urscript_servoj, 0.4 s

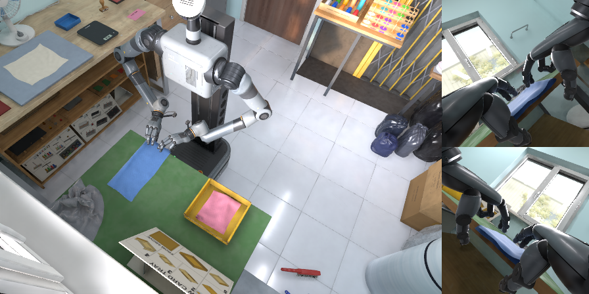R joints 5 55 -80 108 -89 -57 126, 350 -55 -1, 67 26 -70, 64 27 71, 79, tips 17 -1 124, 28 95 125, 6 94 125, -13 40 67. L joints -26 37 -45 108 -119 -30 132, 349 37 2, 68 -25 -69, -64 26 -72, 79, tips 17 1 123, 28 -94 125, 6 -95 125, -13 -40 67. Torso joints 657. Base. Camera 894 627 1274, -48 -24 -84, -55 83 8
servoj([0.0951, 0.9534, -1.4031, 1.8851, -1.5591, -0.9945, 2.2003]) # right
rq_move(44) # right
set_thumb([0.017, -0.001, 0.124]) # right
set_index([0.028, 0.095, 0.125]) # right
set_middle([0.006, 0.094, 0.125]) # right
set_ring([-0.013, 0.040, 0.067]) # right
servoj([-0.4538, 0.6371, -0.7808, 1.8801, -2.0855, -0.5235, 2.3114]) # left
rq_move(45) # left
set_thumb([0.017, 0.001, 0.123]) # left
set_index([0.028, -0.094, 0.125]) # left
set_middle([0.006, -0.095, 0.125]) # left
set_ring([-0.013, -0.040, 0.067]) # left
set_torso([0.657])
set_base([0.000, 0.000, 0.0000])

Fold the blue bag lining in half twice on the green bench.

servoj([0.1428, 0.9437, -1.3695, 1.8523, -1.5580, -0.9635, 2.2434]) # right
set_thumb([0.017, -0.002, 0.124]) # right
set_index([0.028, 0.094, 0.125]) # right
servoj([-0.3775, 0.6324, -0.7623, 1.8516, -2.0775, -0.5024, 2.3575]) # left
set_ring([-0.013, -0.040, 0.066]) # left
set_base([0.000, 0.000, 0.0001])
